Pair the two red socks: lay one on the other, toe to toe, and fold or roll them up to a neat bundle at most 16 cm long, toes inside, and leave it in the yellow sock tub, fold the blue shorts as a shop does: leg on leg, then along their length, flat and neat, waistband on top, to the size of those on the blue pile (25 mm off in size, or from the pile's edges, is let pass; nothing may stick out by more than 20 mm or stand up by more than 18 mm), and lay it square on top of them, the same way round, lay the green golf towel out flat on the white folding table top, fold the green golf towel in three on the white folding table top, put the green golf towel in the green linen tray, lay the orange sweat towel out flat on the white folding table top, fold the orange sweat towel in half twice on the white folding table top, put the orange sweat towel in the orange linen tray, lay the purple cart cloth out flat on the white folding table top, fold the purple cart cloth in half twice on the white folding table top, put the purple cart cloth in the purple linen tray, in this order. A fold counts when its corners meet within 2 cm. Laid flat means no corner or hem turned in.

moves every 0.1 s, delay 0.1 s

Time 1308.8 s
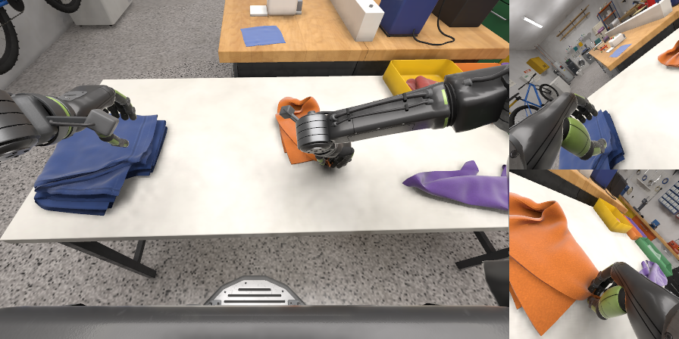C555 R552621345505600503581494558004t514540622i521559625m504558624r487555622l473557609e593538309 L437576331501596529501529404046t515483624i521423626m504423625r487422621l473421610e371551256 E500555

R501493499
R501489499499498501500
R501487499
R501487500m500497499l500499500
R501488500500499501500
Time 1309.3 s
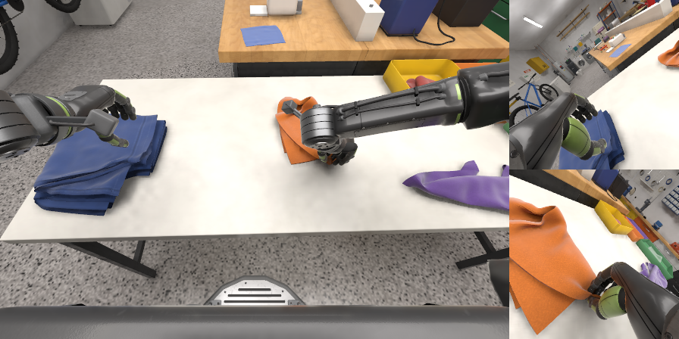C555 R553617345503600502580496560003t514541622i521558625m504559624r487555622l473557609e596536307 L437576331501596529501529404046t515483624i521423626m504423625r487422621l473421610e371551256 E500555

R501490500
R502493500500499500500
R502495499500499500500
R501496499
hold
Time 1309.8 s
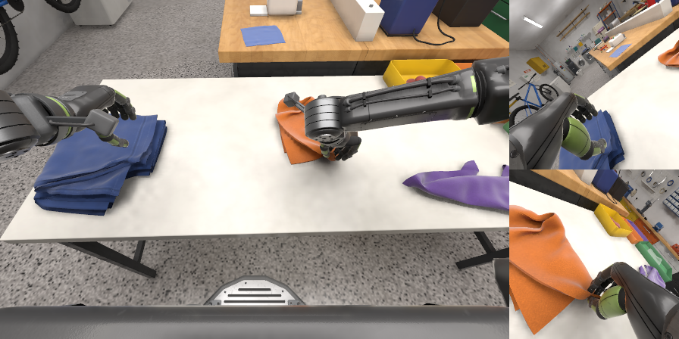C555 R553613345503600502579497561003t514541622i521558625m504558624r487555622l473556609e597534305 L437576331501596529501529404046t515483624i521423626m504423625r487422621l473421610e371551256 E500555

hold
hold
R502498500500499500500 L508500500
R504496502500497500500 L515501502499500500500
R507494504500495500500 L523503503497499500500
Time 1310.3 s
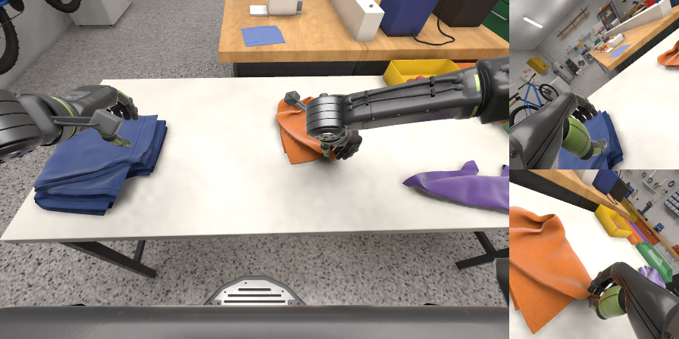C555 R554611346503600502578497563003t514541622i521558625m504558624r487555622l473556609e598533305 L440576332501596529501529404046t515483624i521423626m504423625r487422621l473421610e372552260 E500555

R508492505500493500500 L528505504497499501500
R509491506500492500500 L533506504497499501500
R510491506501492500500e510492491 L535507504497498500500
R510492506501492500500t502511496 L535507503497498500500
R510491507501492499500 L535507504497498500500t500499500i500501500m500501500
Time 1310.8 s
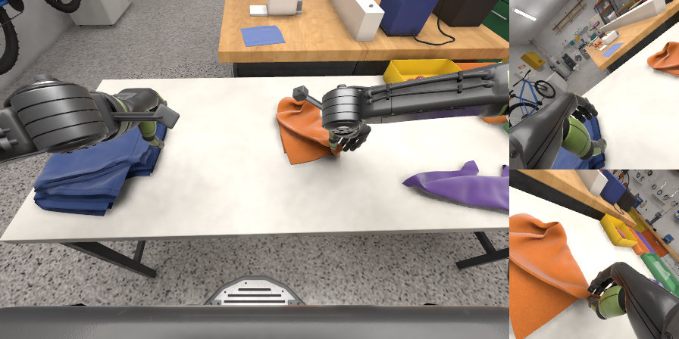C555 R558608350502600503568496573003t515541622i521558625m504558624r487555622l473556609e604530300 L457581334500597523503523403046t515483624i521423626m504423625r487422621l473421610e384558284 E500555

R510492506500491499500 L535508504497498500500
R509492507501491500500i499492498 L535508505497498500500e535504534
R509493507501491500500 L535509505497498500500
R509494506500491500500 L535509505498498500500r500501500
R509494507501491500500t502512496i500492497m500496499 L534509505498498500500e533496523
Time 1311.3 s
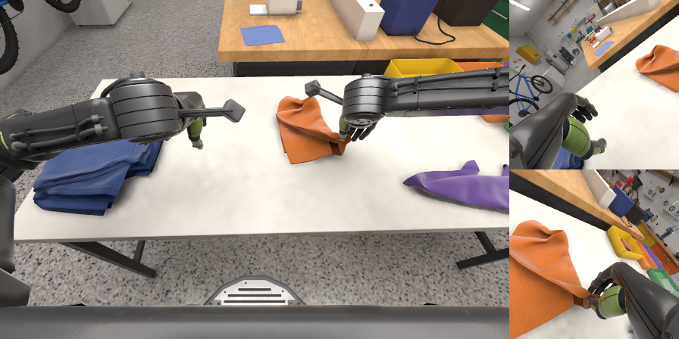C555 R563604353503600504556495583003t515541622i521558625m504558625r487555622l473556609e609529295 L474585337499599517507517402044t515483624i521424626m504424625r487422621l473421610e400561300 E500555

R509494508501491500500r500499500 L534509504498498500500e531485521
R509495508501491500500l500499500 L533509505498498500500e531486518
R509495508501490500500i499491497 L533510505497498499500l500501500e532489516
R509495508501490499500 L533511505498498499500e533495514
R509496507501490499500r500499499 L532511505498497500500e534496512
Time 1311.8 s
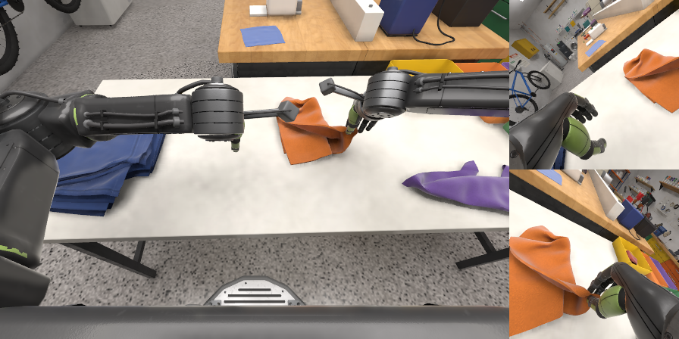C555 R568602358502600505540494592002t516541623i521559625m504558625r487554622l473555609e614529290 L492591340499599512511512401044t515483624i521424626m504424625r487423621l472421610e418556311 E500555

R509494508501490500500e511509490 L532510505498497499500e534492510
R509496508501490500500t501512495 L532511505498497499500t500499500i500501500e534497508
R509497508501489500500 L532512505498497499500m500501500e535504506
R508495509501489500500 L532512505499497499500
R508496508501490500500 L531513505499497500500
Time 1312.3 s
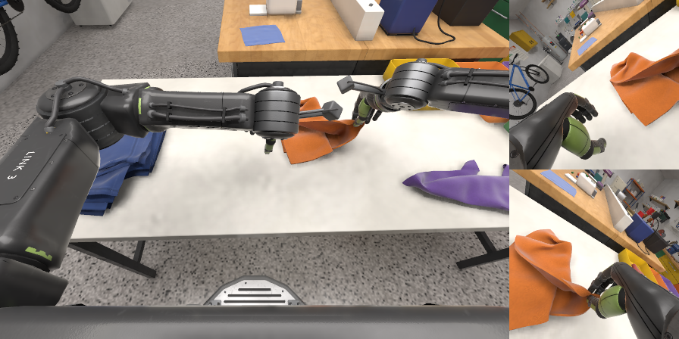C555 R573600363502600507521493598002t516541623i520559625m504557625r487553621l473555609e619532284 L511598343498600508517508402043t515482624i521424626m504424625r487423621l472422610e436554316 E500555

R508496509501490500500 L530512505499497499500
R508498508501490500500 L527511505499497499500
R507498506501492500500 L522510504499497499500
R505498504501494500500 L516507502
R502498502501496500500 L510504501500499500500
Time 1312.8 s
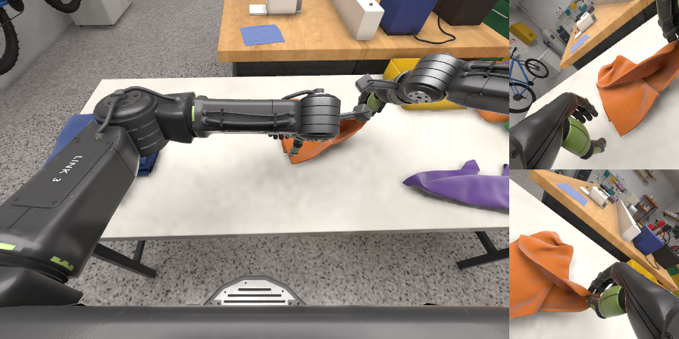C555 R577599368500600508504492600002t516541623i520559625m504557625r487553621l473555609e622533281 L525604346499600505523505403042t515482624i521425626m504425625r487423621l472422610e453558316 E500555

R500498501500498500500i500490497 L504501500500499500500
hold
hold
Rm501496499
hold
Rt500513495
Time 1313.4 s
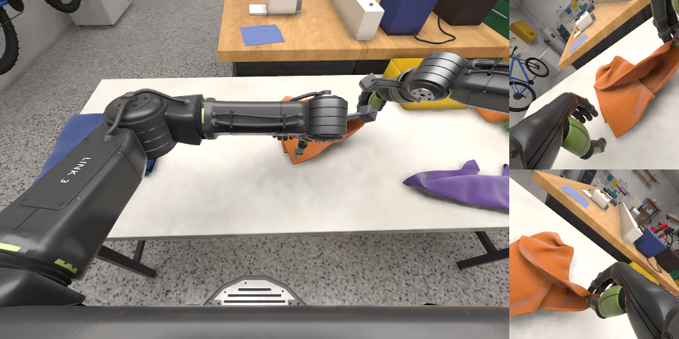C555 R578599369500600509501491600002t517541623i521558625m504557625r487553621l473555609e622533280 L527605346499600505524505403042t515482624i521425626m504425625r487423621l472422610e457559315 E500555

R499499498r500499500l500499500 L498499499
L497499499
hold
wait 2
L501502499
L502505500
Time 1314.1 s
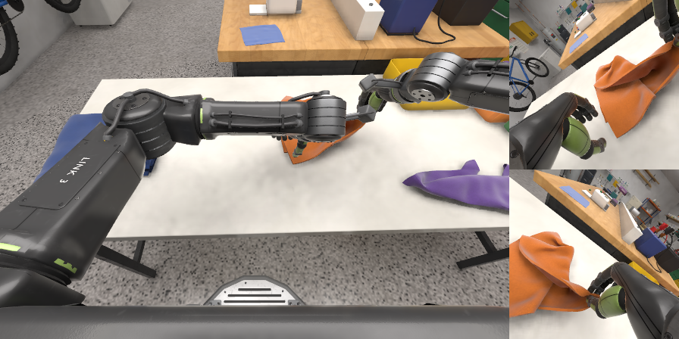C555 R578599369500600509501491600002t517541623i521558625m504557625r487552621l472554609e622533280 L527605346499600505524505403042t515482624i521425626m504425625r487423621l472422610e456559316 E500555

L503508500500499500500
L505510500e508503498
L506512500500498499500e509503498
L506513501
L506514500500499500500
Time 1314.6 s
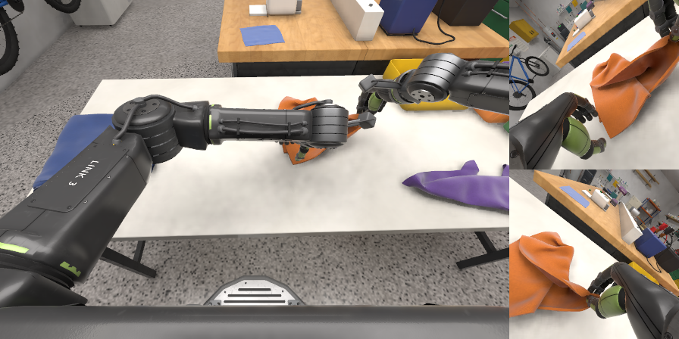C555 R578599369500600509501491600002t517541623i521558625m504557625r487552621l472554609e622534280 L530611347499600505525505403042t515482624i521425626m504425625r487423621l472422610e459561315 E500555

L506513501500499500500
L505511501
L503509500500499500500
L502507500
L502504500501499499500
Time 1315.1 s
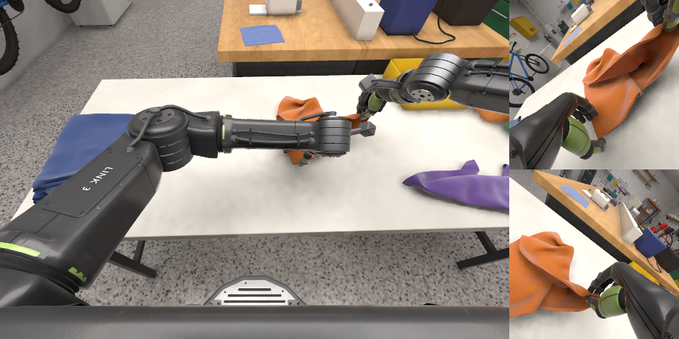C555 R578599369500600509501491600002t517541623i521558625m504557625r487552621l472554609e622533280 L533618348498600504527505404042t515482624i521425626m504425625r487423621l472422610e463565313 E500555

hold
hold
hold
L499500499
hold
L499501499
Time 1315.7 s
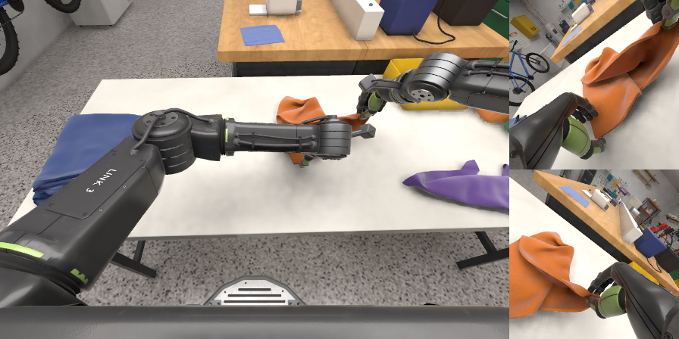C555 R578599369500600509501491600002t517541623i521558625m504557625r487552621l472554609e622533280 L534619348499600505528505404042t515482624i521425626m504425625r487423621l472422610e464566313 E500555

L499501499
L499502499
hold
hold
hold
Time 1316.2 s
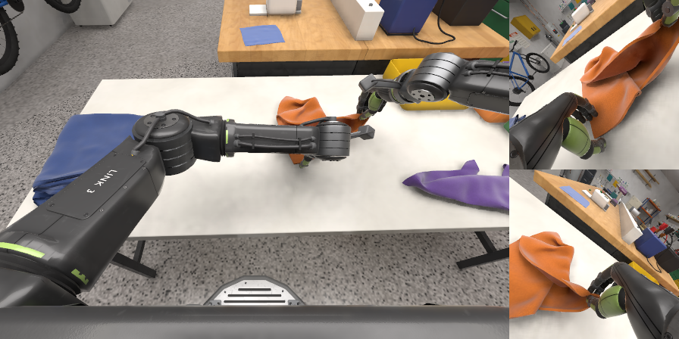C555 R578599369500600509501491600002t517541623i521558625m504557625r487552621l472554609e622533281 L534620348499600506528506404042t515482624i521425626m504425625r487423621l472422610e464567313 E500555

L499501500t500498500i500502500m500501500r500507500l500507500
L498501501t500493499i500504499m500502499
L498500501t500496500i500505500m500505500r500504500l500503499
L498500502t500496500i500505500r500502500l500501499
L498500502t500498501m500504501r500504500l500503500
L498500502t500497500i500505500m500504500
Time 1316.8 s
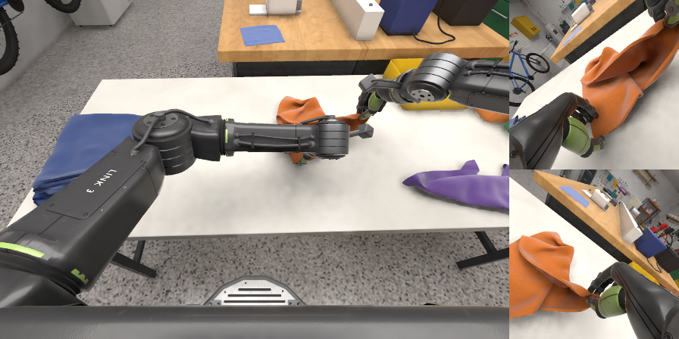C555 R578599369500600508501492600002t517541623i521558625m504557625r487552621l472554609e622533280 L533620349499600506528506404032t515477624i521430625m504429625r487429621l472427609e464566313 E500555

L498501502t500496500i500505500m500505500r500504500l500505500
L498501502t500495500i500505500m500505500r500504500l500504500
L498500502499500500500i500505500m500504500r500504500l500505500
L498500501t500496500i500505500m500504500r500504500l500505500
L498501501t500496500i500505500m500504500r500504500l500505500
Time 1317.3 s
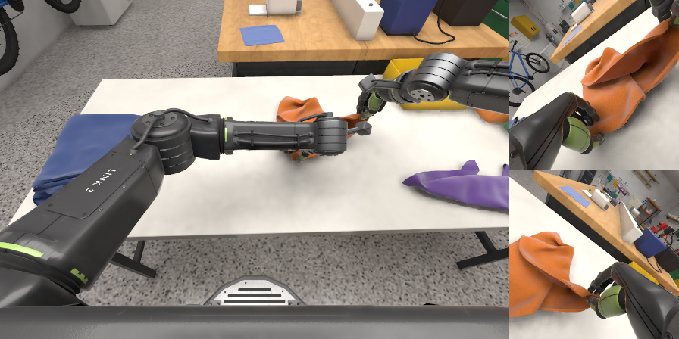C555 R578599369500600509501491600002t517541623i521558625m504557625r487552621l472554609e622533280 L533620351499600505528505404020t515471624i521436625m504436625r487436621l472435609e464566313 E500555

L498501502t500495500i500505500m500504500r500504500l500505500
L498501502t500495500i500505500m500504500r500504500l500505500
L498500502t500495500i500505500m500504501r500504500l500505500
Lt500495500i500505500m500504501r500504500l500506500
L499501500t500495500i500505500m500504500r500504500l501506500
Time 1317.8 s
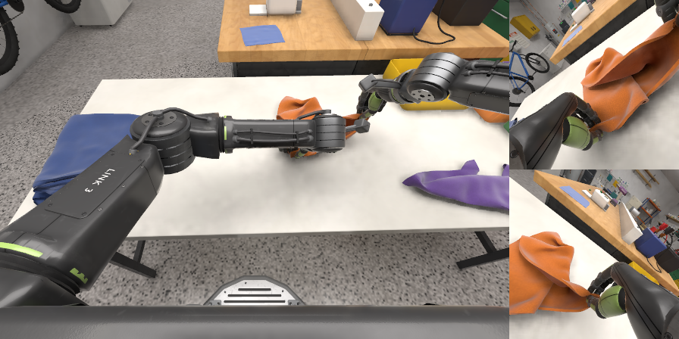C555 R578599369500600509501491600002t517541623i521558625m504557625r487552621l472554609e622533280 L532620353499600505528505404007t515465625i521443626m504442625r487442621l472442609e464566313 E500555

Lt500495500i500506500m500505500r500505500l501506500
Lt500494500i500506500m500505500r500505500l501506500
Lt500492499i500507498m500505500r500505500l500504500
Lt500495499i500503499m500506500r500505500
Lm500507499r500505500
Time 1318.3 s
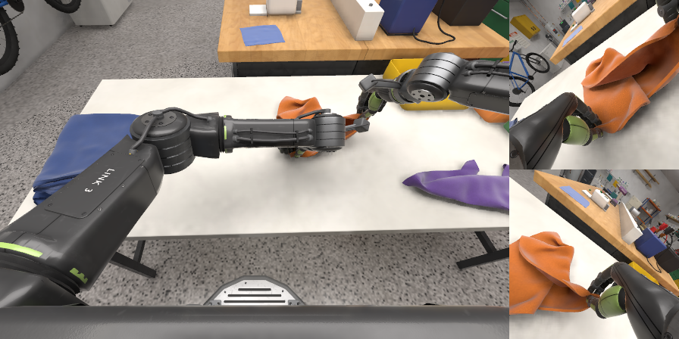C555 R578599369500600509501491600002t517541623i521558625m504557625r487552621l472554609e622533281 L532620353499600505528505404002t515464626i521447626m504447626r487449621l473451609e464566313 E500555

Lt500488496i499507498m500503498r500503500
Lt501482494i499510497m500503497
Lt501477493i499512496m501504497
hold
hold
hold
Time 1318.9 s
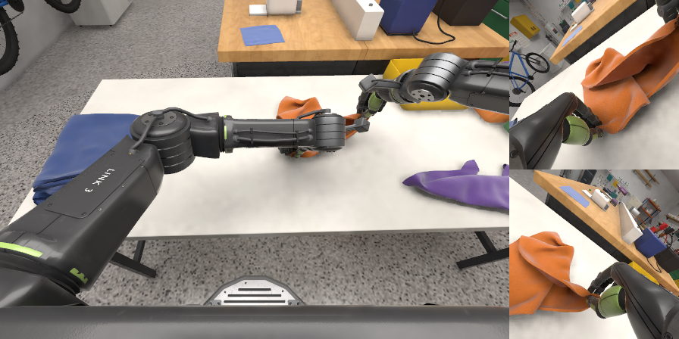C555 R578599369500600509501491600002t517541623i521558625m504557625r487552621l472554609e622534281 L532620353499600505528505404001t515463626i522448626m504448626r487453622l472451609e464566313 E500555

L499498499t501478492
L499497500500501500500
L498494500500502500500
L498490500
L497488501499502500500
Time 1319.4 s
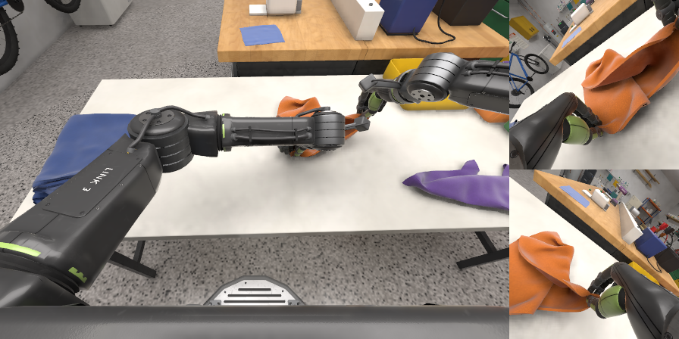C555 R578599369500600508501492600002t517541623i521558625m504557625r487552621l472554609e622533280 L532618353499600505527505404000t516463626i522447626m505448626r487453622l472451609e463565313 E500555

L497488501499502500500
L498489501
L499490501500501500500
L499492500
L498495500500501500500
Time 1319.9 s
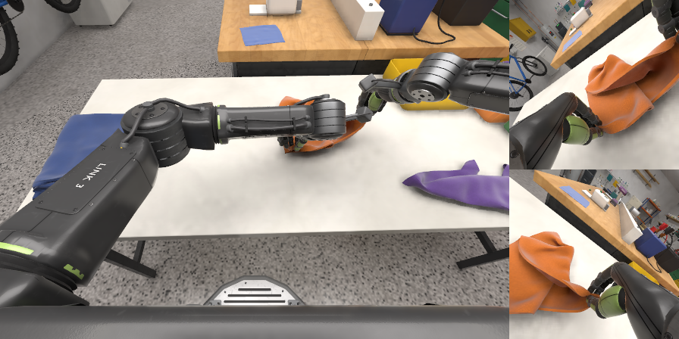C555 R578599369500600509501491600002t517541623i521558625m504557625r487552621l472554609e622533280 L531613354499600504524504403000t516463626i522447626m505448626r487453622l472451609e462563314 E500555

hold
L499498499
hold
hold
R498497499 L497496500500503500500
R498495500 L494492501500507500500
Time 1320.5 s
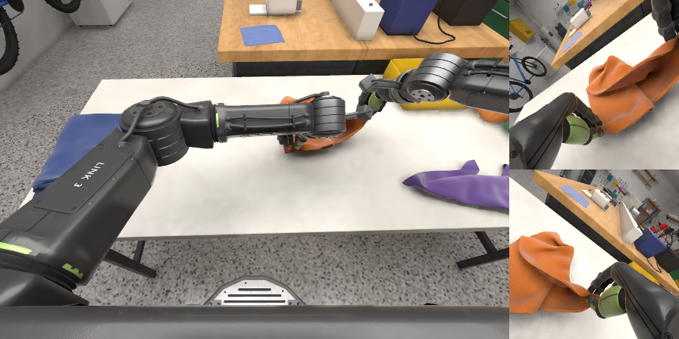C555 R578599369500600509501491600002t517541623i521558625m504557625r487552621l472554609e622533280 L531612354499600504524504403000t516463626i522447626m505448626r487453622l472451609e461562314 E500555

R498494501 L490488503500510500500
R499492501 L487485503500512499500
R499490501 L486482504500514499500
R499488500 L485481504500515500500e474487503
R499487500 L485480505500515500500
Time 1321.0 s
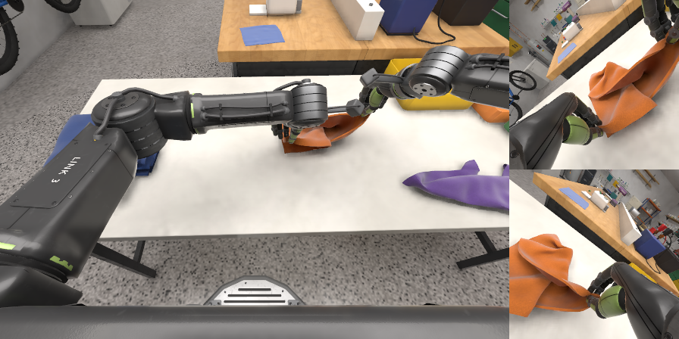C555 R577596369500600508501492600002t517541623i521558625m504557625r487552621l472554609e622532280 L526606356500600504504504400000t516463626i522447626m505448626r487453622l472451609e451559316 E500555

R499487500 L484479505500515500500
R499487500500500499500 L484478505500515500500
R499486500 L483477505500515500500
R499484499 L483477504500515499500
R499484499 L482477504500514499500
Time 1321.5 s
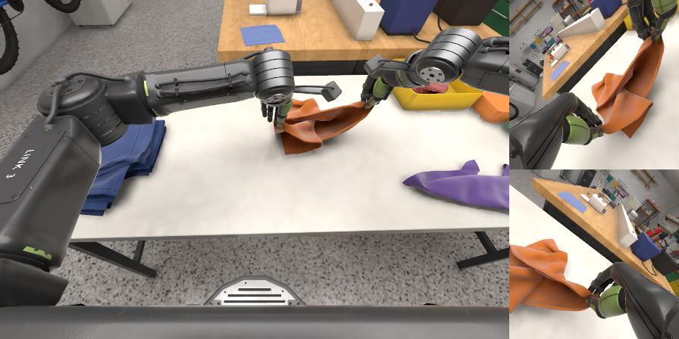C555 R577590370501600509501491600002t517541623i521558625m504557625r487552621l472554609e622530280 L518595359501600504476504403000t517463626i522447626m505449626r487453622l472451609e436553316 E500555

R499482499 L482475505500514500500
R499481498 L482475505501514500500
R499479497e500491497 L481475505501514499500e479489494
R499478497501500500500e499491496 L481474505501514499500
R498477498e499492497 L480473505501514499500
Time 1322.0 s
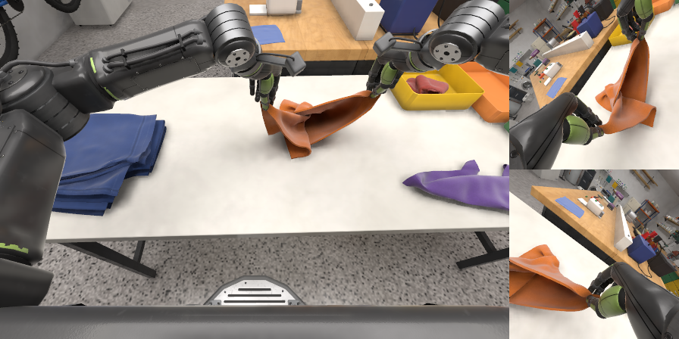C555 R577581369500600509501491600002t517541623i521558625m504557625r487552621l472554609e622528278 L509582362503600504450505413000t517463626i522447626m505449626r487453622l472451609e423548313 E500555

R499477498 L480474504501513499500
R499476498501500500500 L482475504502512499500
R499481497 L485480504501510499500
R499485498 L489484503501507499500
R499490498 L492489501501504499500
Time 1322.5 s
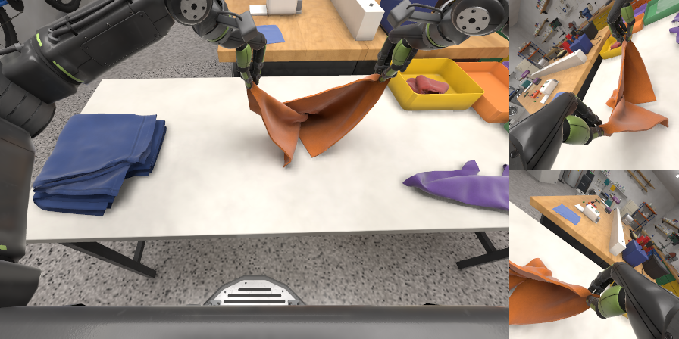C555 R577569369500599510501490599002t517541623i521558625m504557625r487552621l472554609e622524277 L500569365505600506432508427000t518463626i522447626m505449626r487453622l472451609e416544310 E500555

L495494500500502499500
R499497499
hold
hold
hold
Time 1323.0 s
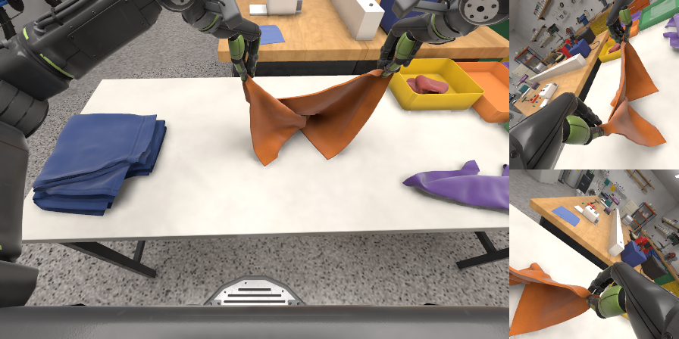C555 R577567369500599510501490599002t517541623i521558625m504557625r487552621l472554609e622523277 L498566366507600506429509430000t518463626i522447626m505449626r487453622l472451609e414544310 E500555

hold
hold
hold
hold
hold
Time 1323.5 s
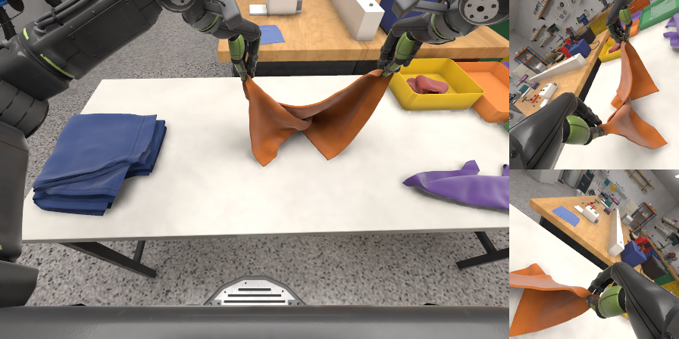C555 R577567369500599510501490599002t517541623i521558626m504557625r487552621l472554609e622523277 L498566366507600506429509430000t518463626i522447626m505449626r487453622l472451609e414544310 E500555

hold
hold
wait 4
R499498498 L499498498
R499494498501500500500 L497495498501502500500
R500489497 L494490498501503499500
